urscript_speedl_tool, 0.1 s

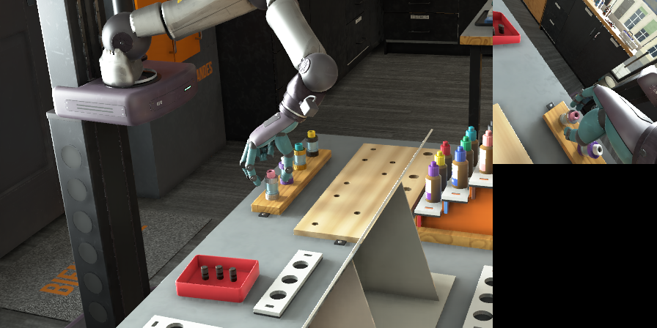R -4 669 1544, 2 100 -1, -100 2 0, 42, tips 15 18 124, 24 75 125, 6 76 125, -9 40 66, -21 39 60. Base. Camera 733, -3 38 92, 100 8 0

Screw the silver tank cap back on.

speedl(in_tool([0.000, 0.000, 0.000, 0.00, 0.00, 0.00]), a=5)
rq_move(142)
set_thumb([0.000, 0.000, 0.000])
set_index([0.000, 0.000, 0.000])
set_middle([0.000, 0.000, 0.000])
set_ring([0.000, 0.000, 0.000])
set_little([0.000, 0.000, 0.000])
set_base([0.000, 0.000, 0.00])
